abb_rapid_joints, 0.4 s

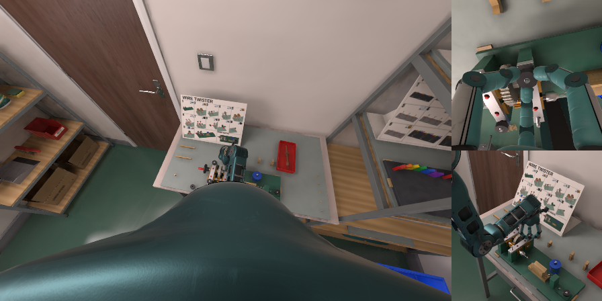R joints 5 5 96 29 -73 133, 460 17 122, -1 0 -100, -76 -65 1, 21, tips 0 -19 151, 17 10 151, -16 9 151. Torso joints 841. Base. Camera 97 6 919, 50 3 -87, 7 -100 0
MoveAbsJ [5.2,5.2,95.6,28.9,-73.2,132.5], vmax, fine, tool0;
g_MoveTo 21.4;
Set_thumb [0.0,-18.9,150.9];
Set_index [16.6,9.6,151.0];
Set_middle [-16.3,9.4,151.0];
Set_torso [841.0];
Set_base [0.0,0.0,0.0];

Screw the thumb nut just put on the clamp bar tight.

MoveAbsJ [-0.3,1.8,99.9,8.1,-62.2,167.5], vmax, fine, tool0;
g_MoveTo 19.7;
Set_thumb [0.0,9.6,133.2];
Set_index [-19.4,-11.4,121.0];
Set_middle [18.7,-10.6,121.9];
